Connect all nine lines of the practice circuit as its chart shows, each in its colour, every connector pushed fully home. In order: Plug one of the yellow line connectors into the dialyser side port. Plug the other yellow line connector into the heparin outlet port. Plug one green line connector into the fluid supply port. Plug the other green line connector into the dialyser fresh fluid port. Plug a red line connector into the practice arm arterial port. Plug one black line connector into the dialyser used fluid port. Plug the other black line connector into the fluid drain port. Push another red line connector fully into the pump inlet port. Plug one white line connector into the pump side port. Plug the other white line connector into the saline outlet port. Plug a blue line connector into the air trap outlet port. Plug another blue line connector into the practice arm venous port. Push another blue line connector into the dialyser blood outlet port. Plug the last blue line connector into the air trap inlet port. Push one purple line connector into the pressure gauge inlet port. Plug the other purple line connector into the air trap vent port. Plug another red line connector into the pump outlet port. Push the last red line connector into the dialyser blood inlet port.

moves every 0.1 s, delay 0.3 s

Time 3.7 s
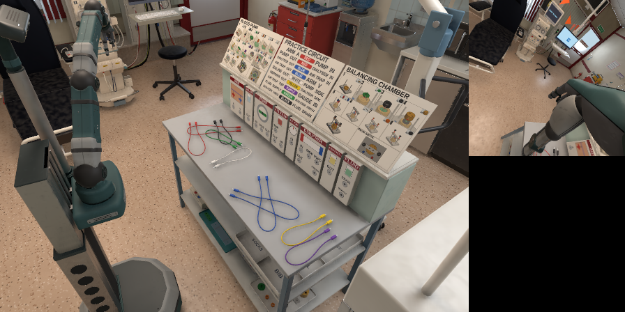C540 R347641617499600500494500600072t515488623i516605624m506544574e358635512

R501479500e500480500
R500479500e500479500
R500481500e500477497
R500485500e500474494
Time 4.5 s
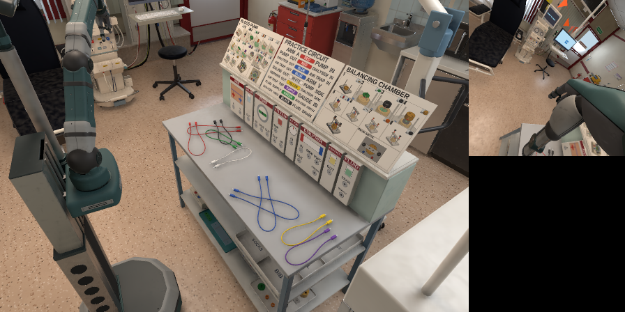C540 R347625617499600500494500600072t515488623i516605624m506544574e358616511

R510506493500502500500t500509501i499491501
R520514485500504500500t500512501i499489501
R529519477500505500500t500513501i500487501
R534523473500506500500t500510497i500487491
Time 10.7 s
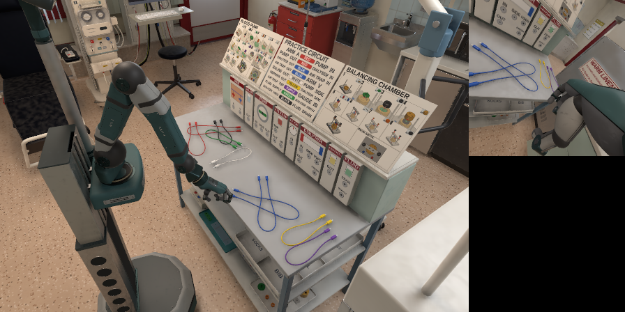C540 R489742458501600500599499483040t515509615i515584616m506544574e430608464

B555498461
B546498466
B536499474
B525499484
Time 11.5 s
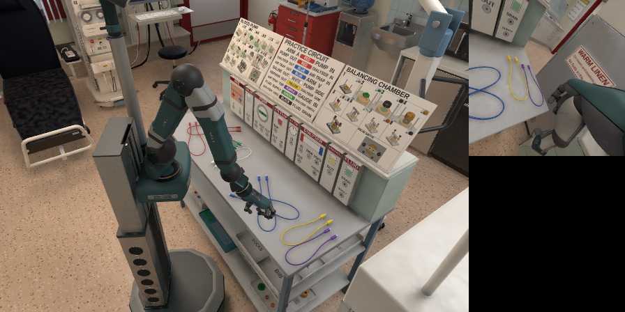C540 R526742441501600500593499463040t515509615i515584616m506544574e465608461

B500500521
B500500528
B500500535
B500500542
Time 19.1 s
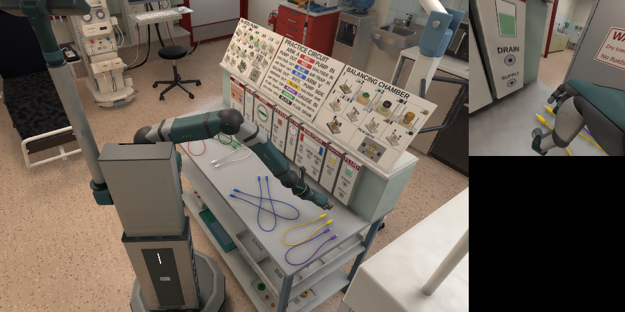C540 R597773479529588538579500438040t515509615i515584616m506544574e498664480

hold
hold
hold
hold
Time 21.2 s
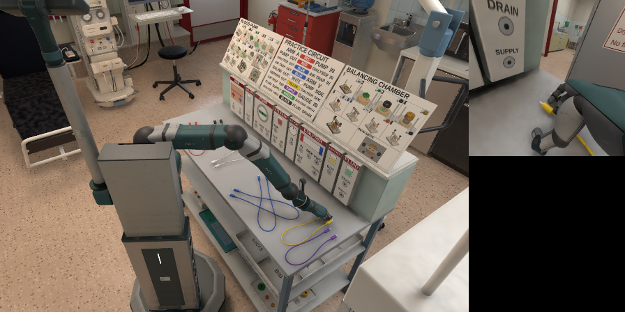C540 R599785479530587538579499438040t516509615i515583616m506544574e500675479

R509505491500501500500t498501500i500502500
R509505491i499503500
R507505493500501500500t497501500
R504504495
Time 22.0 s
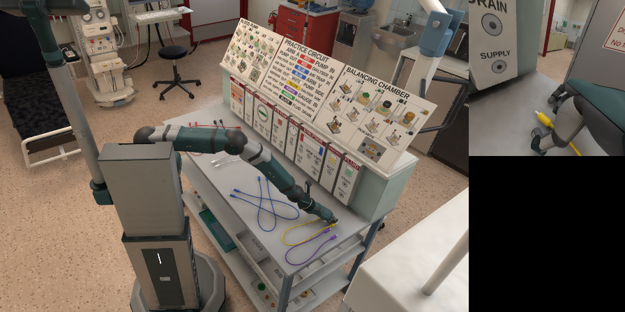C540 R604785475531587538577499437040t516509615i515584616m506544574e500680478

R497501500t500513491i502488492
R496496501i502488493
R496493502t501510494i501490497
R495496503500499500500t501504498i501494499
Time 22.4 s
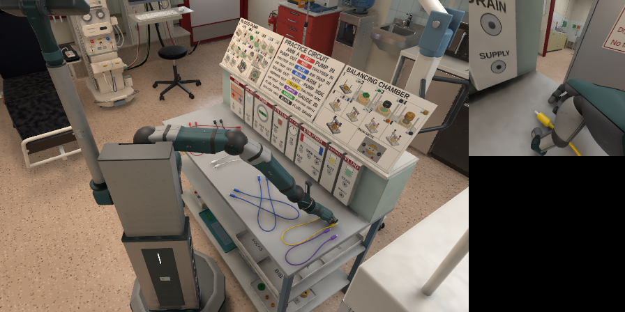C540 R603785475531587538577500437028t516517610i516576609m506544574e500680478

R496502503
R498506502
R499508501i500499500
R499509500
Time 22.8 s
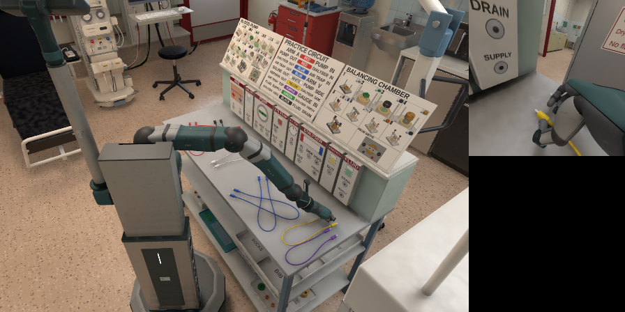C540 R602784476531587538578499437018t517523606i517569608m506544574e500677478

R500508500t500501500
R501506500t500505498i501493497m500500499
Rt501512497i502488495m500500497
hold
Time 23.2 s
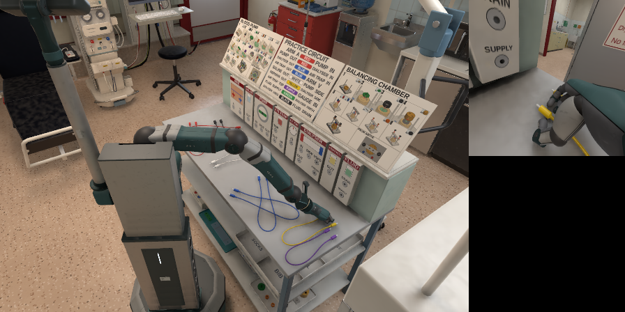C540 R602787476531587538578500437018t517523606i517568608m506544574e500680478

Rt499498501i499506502m500500501
Rt498493503i498510504
Rt498491503i498511504
Rt499493503m500500501
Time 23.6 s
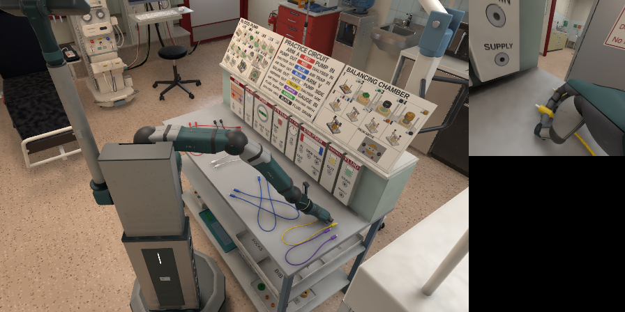C540 R602788477531587538578500437004t518532604i519560604m506543572e500681478

Rt498494502
hold
R500504500
R499505500
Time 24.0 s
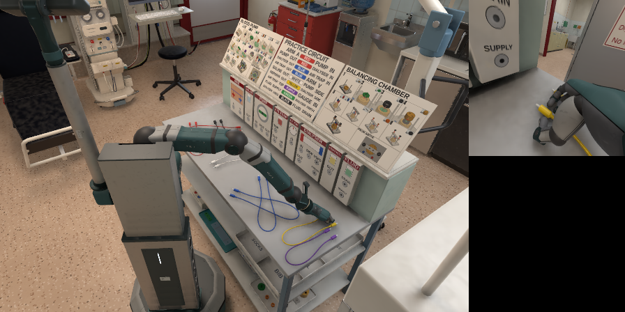C540 R602787476531587538578499437017t517525606i517569608m506543574e500680478

R500500500500500500500t499498501
R499500501t499499501i500500501
hold
R499501500t499501501i500498500
Ri500498499
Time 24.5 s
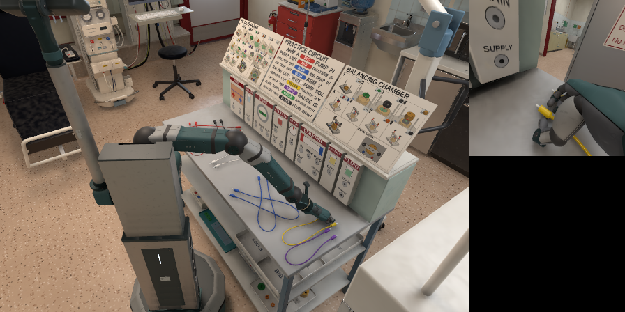C540 R602787476531587538578499437019t517523607i517570608m506543574e500680478

Rt500501500
Rt500502500
R501501500
R503501499t500502500
R504502499
R503504499t500501499
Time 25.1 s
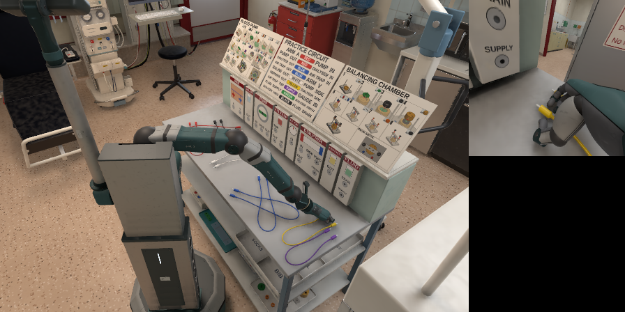C540 R602787477531587538578499437017t517524607i517568608m506543574e500680478

Rt499501499
hold
R500503500
hold
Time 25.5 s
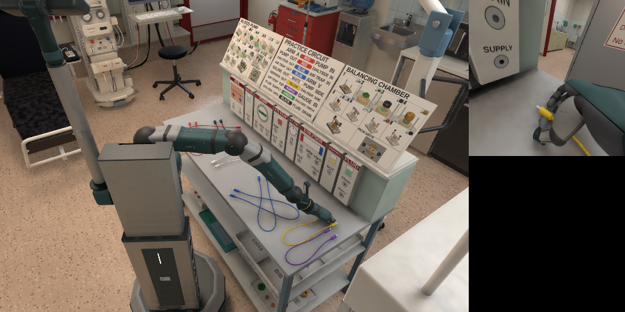C540 R603787476531587538578499437015t518526606i517568607m506543574e500682478

Rt499504500i500496501
R500503500t500504501
Rt500504501i500496501
Ri500495500
Rt500502500i501495500
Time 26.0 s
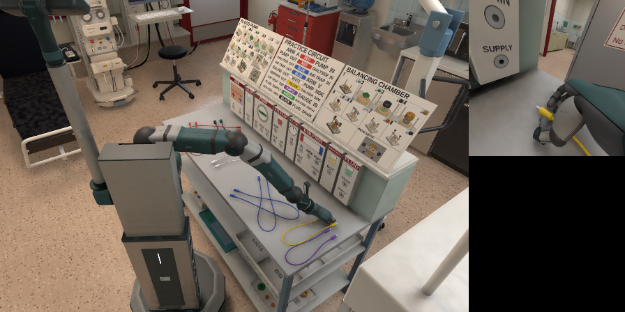C540 R603787476531587538578499437012t517528606i517566607m506543574e500682478

Rt500502500i501495500
Rt499497500i500495500
Ri500495500
Rt500505498i501496497m500500499
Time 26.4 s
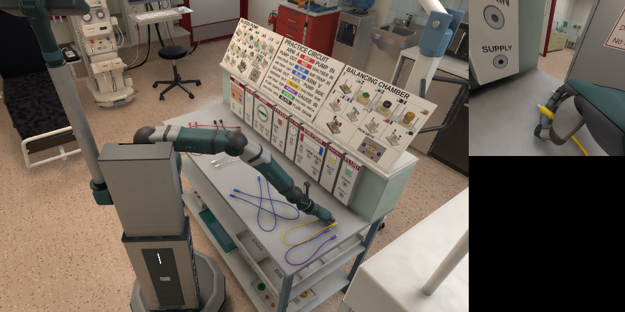C540 R603787476531587538578499437006t518531606i518560607m506543574e500682478

Rt501514495i502491494m500500497
Rt502521491i503486491
R501502500t502517492m500500497
Rt502517492i503484491m500500497
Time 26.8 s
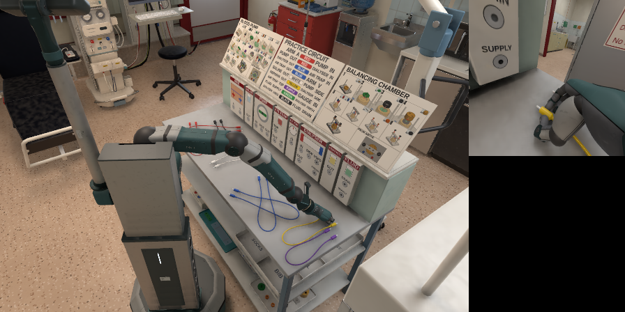C540 R603787476531587538578499437004t518531605i519557606m506543573e500682478

Rm500500497
Rm500500497
Ri503483489m500500497
R500502501
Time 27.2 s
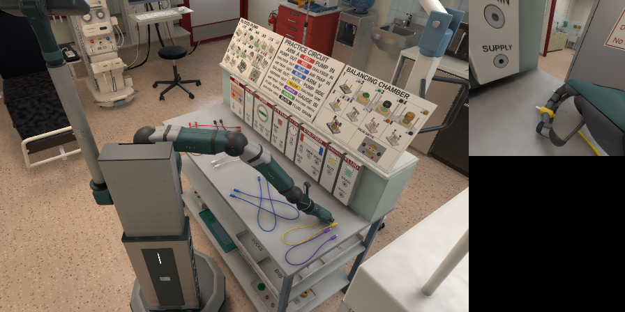C540 R603787476531587538578499437000t518535605i519557607m506544569e500682478

R500497500m500500497
R500489499
R500477499t502515492i503484489m500501497
R498467500t502511494i502488492
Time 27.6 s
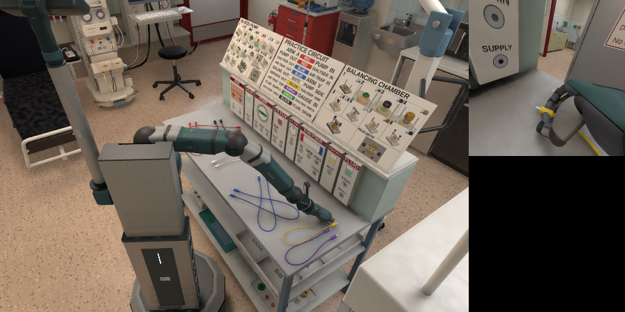C540 R603787476531587537578499437000t518535605i519557608m506544566e500681478

R494459499501501500500t501507497i501491495m500501498
R489455497502502501500t502507497m500501499
R476459496503504502500
R462467496504505504500t502509495i502490493
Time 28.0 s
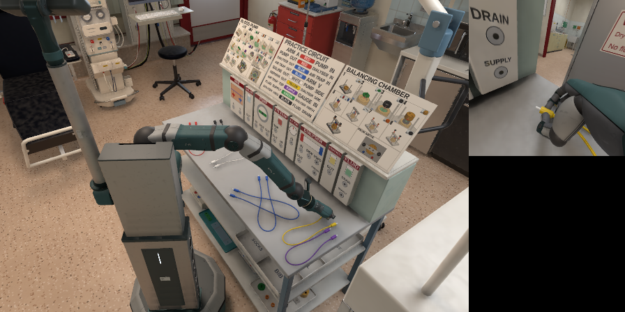C540 R602774475532587538577499436001t517535605i518557608m506545563e499669478

R452473498505506504500t502511494i503488492
R448475500506507504500t502513493i503486491
R448477502507507505500t502515492i503485490
R449477504507508506500t503517491i504483488
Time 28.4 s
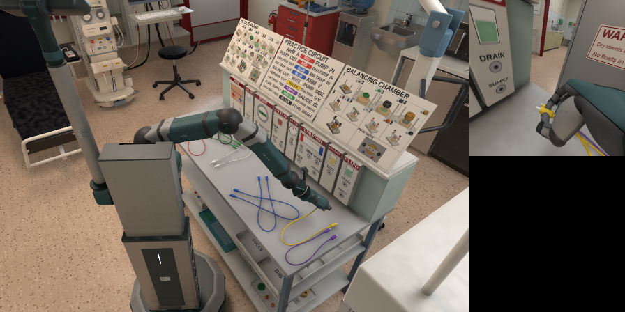C540 R590761474531586540573505432002t518535605i518557608m506545562e491648477

R451476510509509507500
R454476516510510508500t503518490i504481487
R461479523511510510500
R469484529512510511500
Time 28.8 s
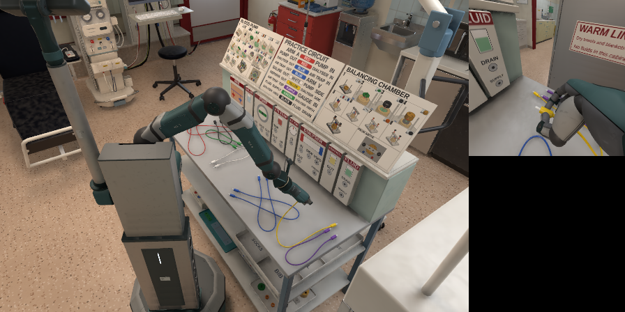C540 R566749475531583546563518424001t518535605i519557608m506545562e479630478

R480490538511509511500
R490495546510507511500
R502499552508504510500
R512501554505500508500
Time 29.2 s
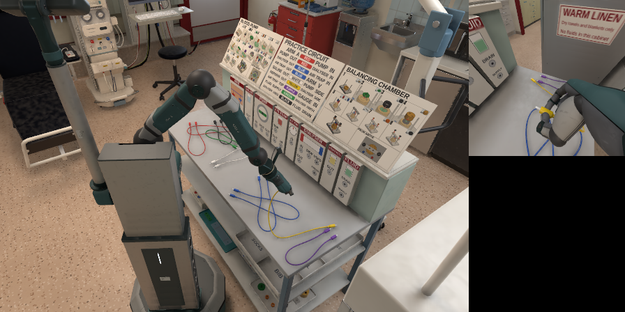C540 R552742487527579555547539421001t518535605i518557608m506545562e469620483

R520504553503496505500
R526505552501494502500
R531507549501493501500
R533510546500493500500
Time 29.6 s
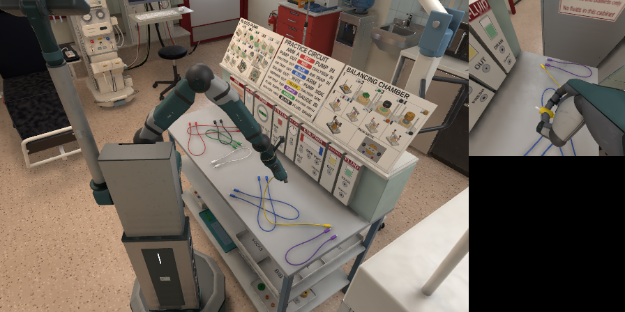C540 R556742508519577561541550424001t518535605i518557608m506545562e473623492

R535514542500493499500
R537516539500494499500
R535516533500496499500
R531515525500498499500
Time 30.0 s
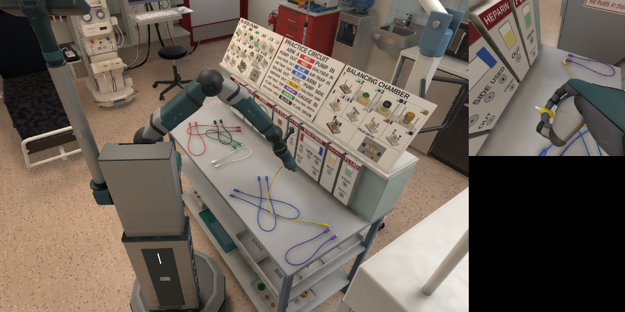C540 R569746528512577563548551429001t518535606i518557608m506545562e482634501

R525512517500499499500
R520510510500499499500
R511506504
R504502501
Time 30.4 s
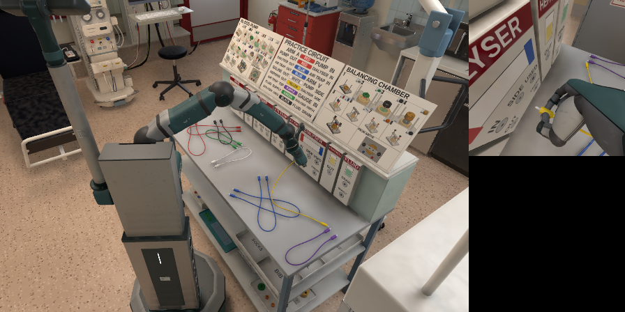C540 R581752539509577564551551431001t518535606i519557608m506545562e490648506

Rt502515492i503484489
Rt502511495i503488492m500500499
Rt502508497i502491494
hold
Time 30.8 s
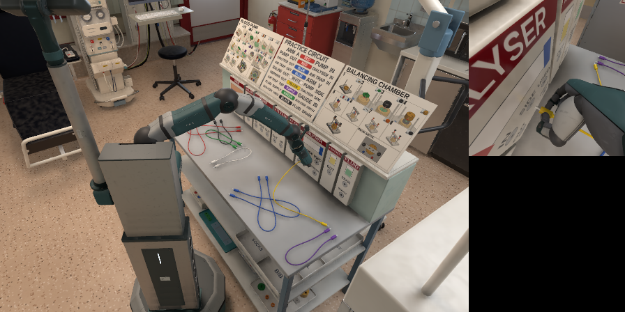C540 R585754541509577564552551432001t518535606i519556608m506545562e491652507

Rm500500501
hold
hold
R501500501
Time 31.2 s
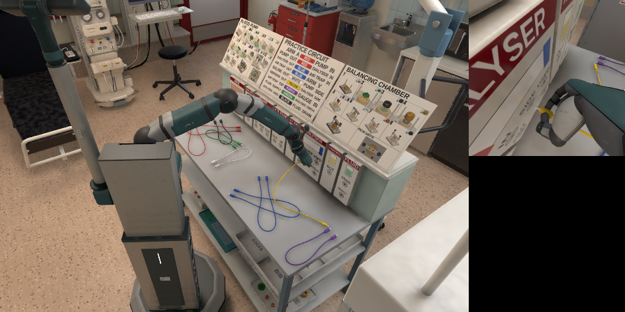C540 R585754541509577564552551432002t518534606i519557608m506545561e491652507

R502500502
R502501502
R502501501
R503500502
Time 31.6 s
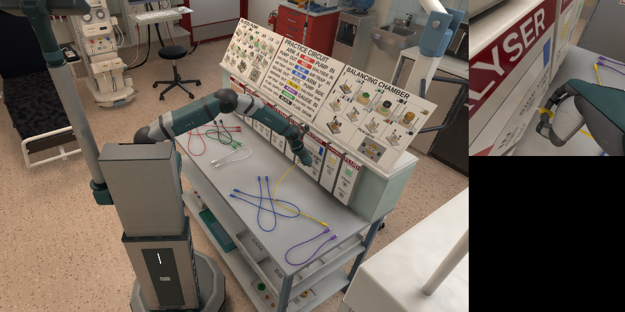C540 R586754541509577564552551432002t518534606i519556608m506545562e491652507

R504499503
R504499503500500500500
R503499502
R502499501
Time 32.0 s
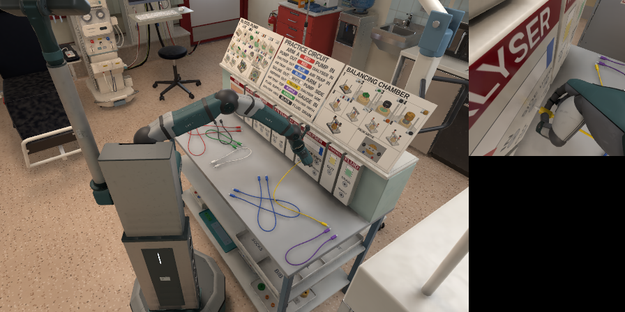C540 R587754542509577564552551432002t518534606i519556608m506545562e492654508

hold
Rt502511495i502489493
Rt502513494i502487492
Rt502514493i500484489
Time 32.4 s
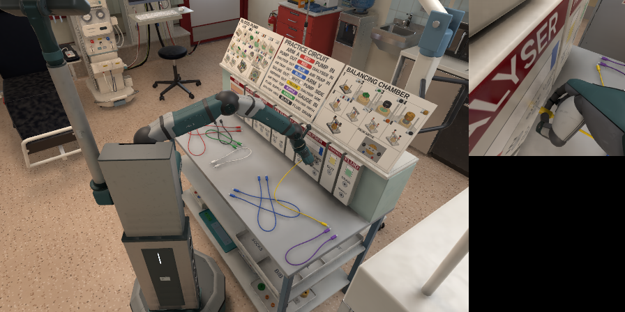C540 R588754542509577564552551432002t518534606i519557608m506545562e492655508

Rt502516492i498482487
Rt504515493i502484489
R500500500t503512494i501486491
Rt503508497i501491494
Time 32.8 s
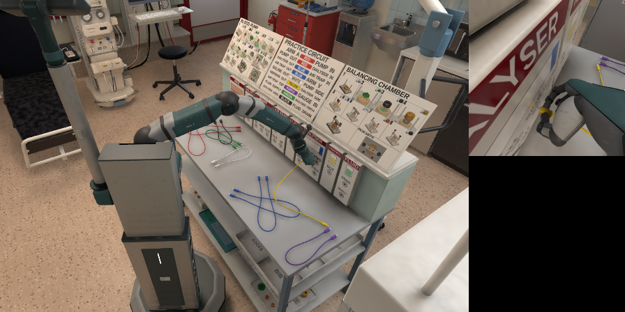C540 R588754543509577564552551432001t518535606i520557608m506545562e492655508

R500499501
R501498502t503510495i502489492
R502498503t502509496i502490494
R503498505t502511494i503488492
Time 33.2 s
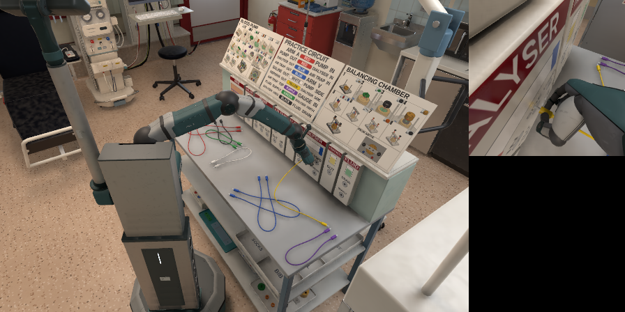C540 R588754543509576564552551432001t518535606i518556608m506545562e492655508

R505497506500500500500t502513493i503486491
R506498506t502515492i503485489
R506498506t503516492i504483488
R506498506t503518490i504481486
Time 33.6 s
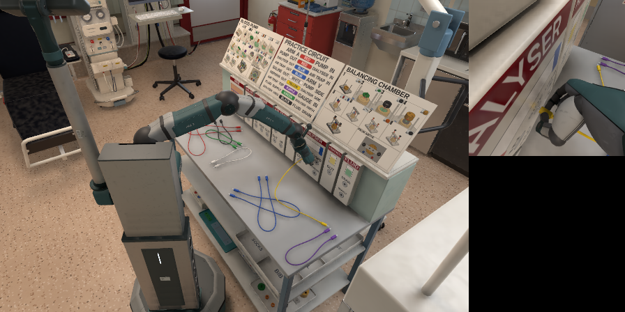C540 R588754543508576564552551432001t519535606i518557608m506545562e492656508

hold
R503498504
hold
hold
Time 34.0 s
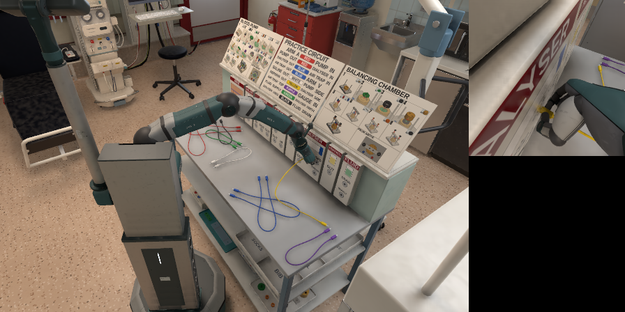C540 R590753544508576564551552432001t518536606i518557608m506545562e493657509

R502499504t502509496i502489494
R501499504500500500500t500499500i500499500
Rt500498500i500502500
Rt500495502i500504500
Rt499490501i499509499m500499503
Rt500492501i499509499m500499506
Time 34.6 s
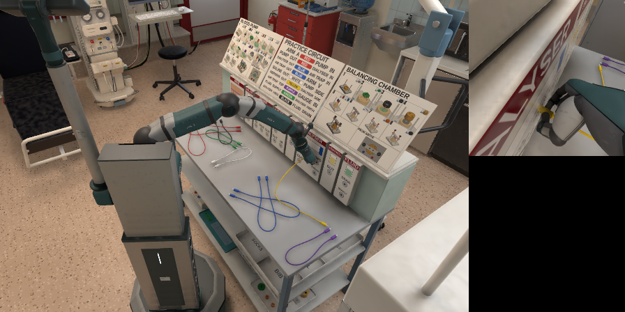C540 R590753545509576564551552432002t518535605i518559609m506545562e493657509

Ri499508499
Rt500499500i500502500m500500506
R500500499i500499500m500500506
Ri500497500m500499505
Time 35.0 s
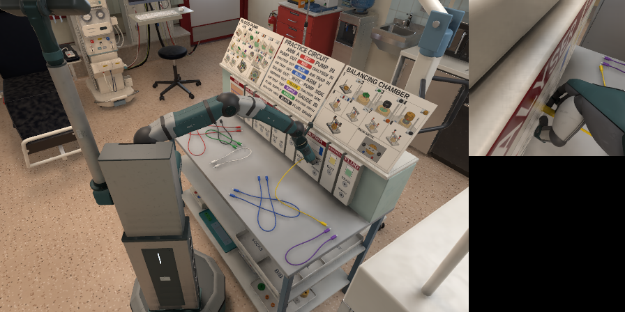C540 R590753546508576564552552432015t517527607i517569608m506544567e493657509

Ri500498500m500499504
Rm500500503
R498498498t500499500i500501500m500500503
R494493492500501500500m500501503
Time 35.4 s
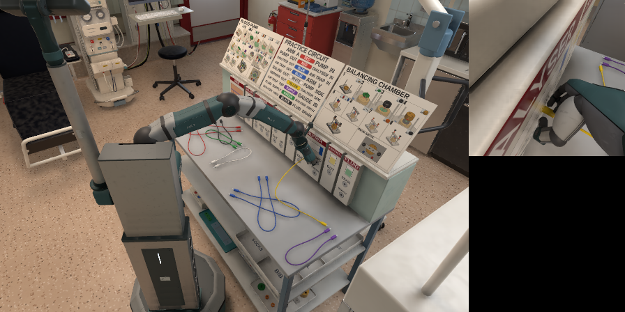C540 R590753545508576564552552432015t517526607i517568608m506543573e493657509

R487488485500502500500
R478484481500502500500m500500499
R471483476499500499500
R468483470497497498500
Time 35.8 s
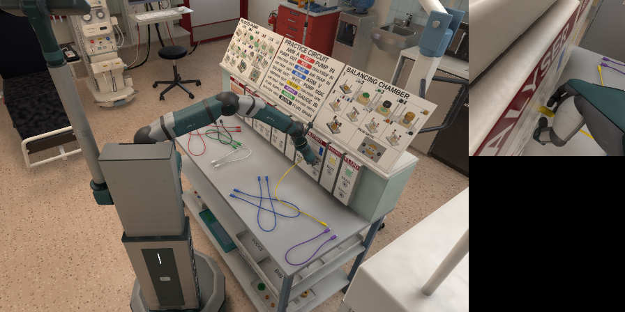C540 R588751543509576564551552431016t517525607i517569608m506543576e491652507

R474485467495493497500
R485491468493489495500
R496496471492486494500
R502498475491485494500
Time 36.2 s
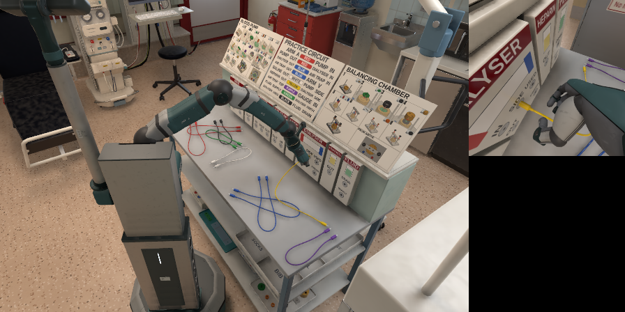C540 R576744532510577562553549431016t517525607i517569608m506543574e483636501

R504499477491485495500
R504499478490485495500
R505499479490485494500
R506499479490486494500
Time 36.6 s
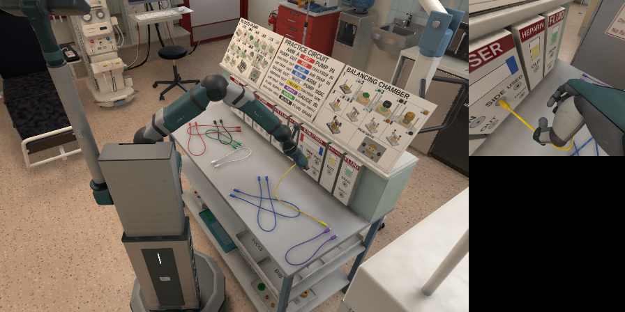C540 R575742518505585553572534440016t517525607i517569608m506543574e482633496

R507499480490486494500
R507500481490486495500
R507500481489487495500
R506501480489487495500
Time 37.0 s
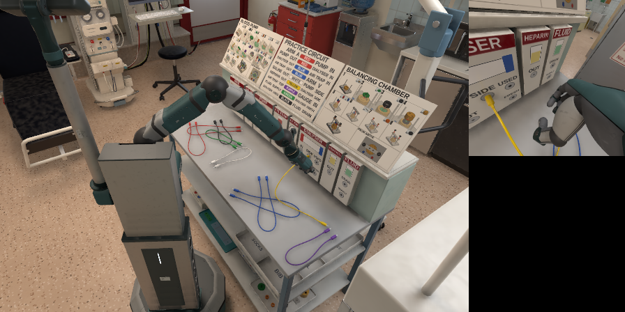C540 R577742510502591542585521451016t517525607i517569608m506543574e482633493

R505502480489487495500
R505503481488487495500
R506503482488487495500
R508504482488487495500
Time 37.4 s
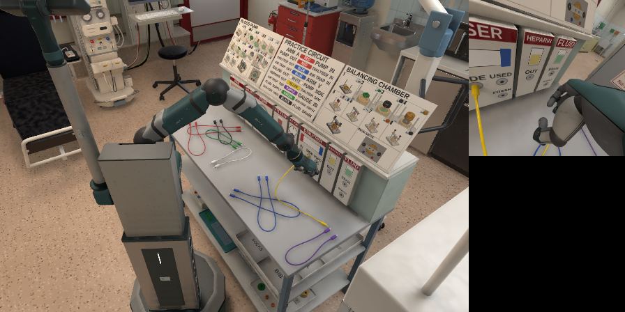C540 R580743502502596527594507467016t517525607i517569608m506543574e483634490

R508504482488487495500
R508505483487487496500
R508505483487488496500
R507505483487488496500
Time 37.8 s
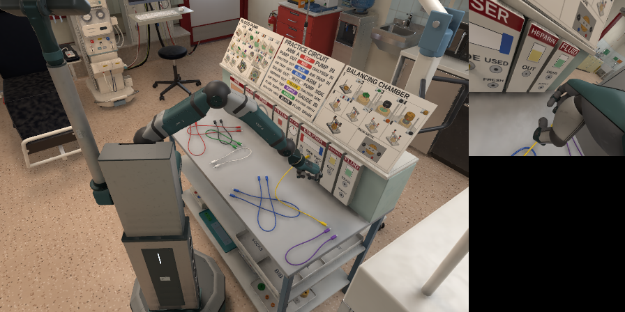C540 R583745492506599508599495489016t517525607i517569608m506543574e485636487

R508506483487488496500
R508506484487488496500
R509507485487488496500
R509508485486489496500
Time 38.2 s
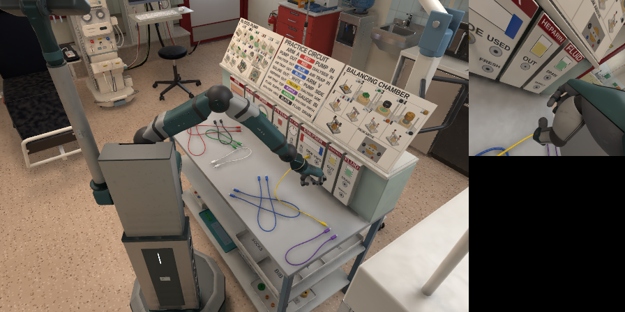C540 R587747485512599491599489509016t517525607i517569608m506543574e487639485

R509508484486489496500
R509509484486489496500
R509510484486489497500
R510512484485489497500
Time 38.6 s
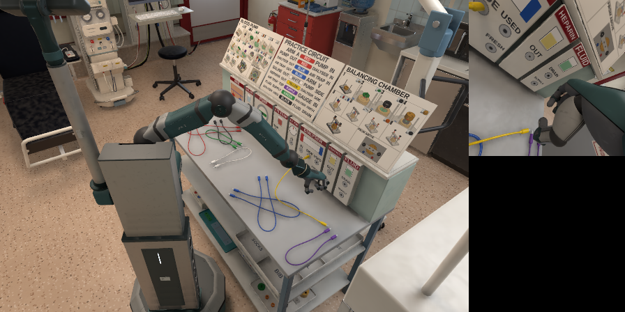C540 R591750477521594474595487528016t517525607i517569608m506543574e489643483

R510514484485489496500
R509518485485490497500
R510523486485490497500
R511530486485490497500
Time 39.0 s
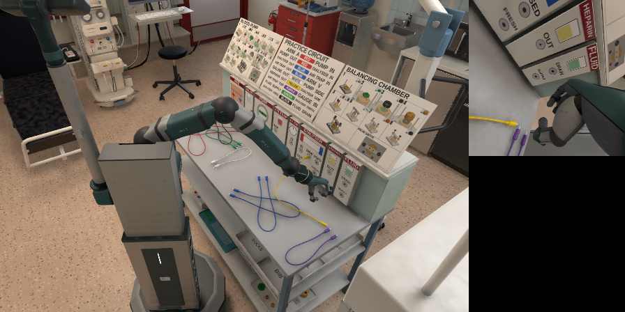C540 R596755470531585458588491546016t517525607i517569608m506543574e493650481

R510536489488492497500
R507539493492495498500
R504536497
R502528500499499499500
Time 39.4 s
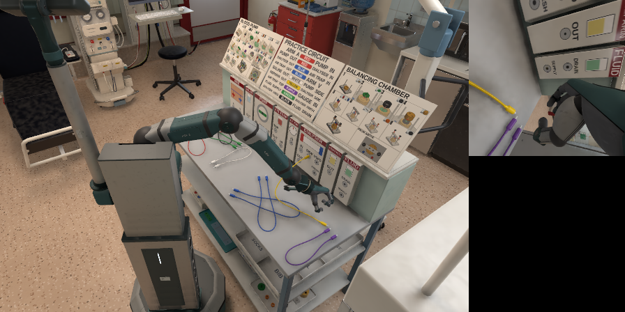C540 R600767464540574446581498558016t517525607i517569608m506543574e497662479

R501517502
hold
R500501501500500500500
hold
